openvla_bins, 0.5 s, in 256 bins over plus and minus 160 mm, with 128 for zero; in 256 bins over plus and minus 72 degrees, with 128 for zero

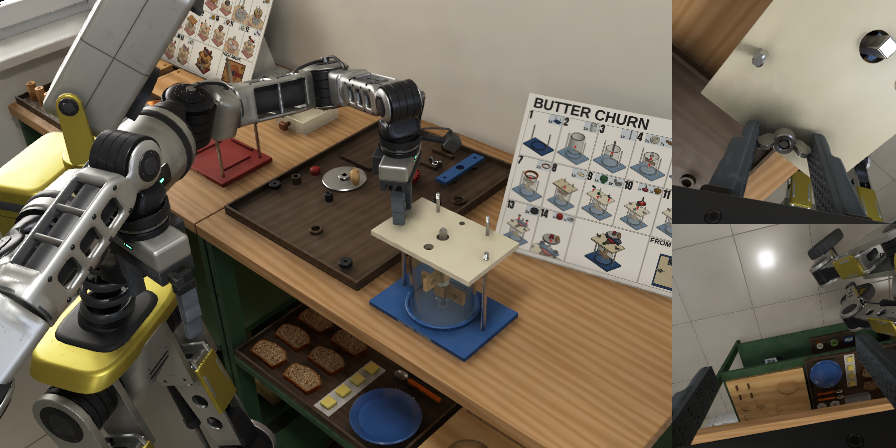R -213 100 988, 7 81 58, -71 -37 60, 110. L 114 -24 1383, 7 81 58, -29 57 -77, 39. Base. Camera 970, -7 -81 -58

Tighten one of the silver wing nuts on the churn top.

128 128 128 128 128 128 255 128 127 128 128 128 128 125 128 128 128
